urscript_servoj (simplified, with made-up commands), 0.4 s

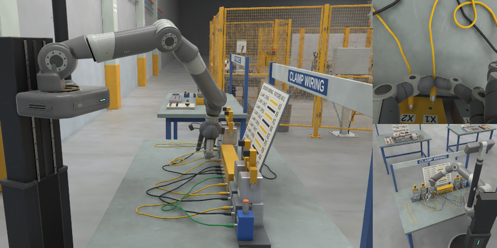R joints -36 72 25 73 -40 53 -65, 434 502 901, -13 -1 -99, -43 90 5, 0, tips 0 -13 157, 30 108 170, 0 9 159, -30 95 176. Torso joints 972. Base. Camera 933 -948 1409, -37 90 -22, 92 38 0
servoj([-0.6261, 1.2556, 0.4289, 1.2746, -0.7004, 0.9302, -1.1289])
rq_move(255)
set_thumb([0.000, -0.013, 0.157])
set_index([0.030, 0.108, 0.170])
set_middle([0.000, 0.009, 0.159])
set_ring([-0.030, 0.095, 0.176])
set_torso([0.972])
set_base([0.000, 0.000, 0.0000])

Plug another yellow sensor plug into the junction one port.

servoj([-0.6251, 1.2569, 0.4291, 1.2693, -0.7005, 0.9335, -1.1330])
set_thumb([0.000, -0.009, 0.154])
set_middle([0.000, 0.001, 0.155])
set_ring([-0.030, 0.096, 0.176])
set_base([0.000, 0.000, 0.0002])
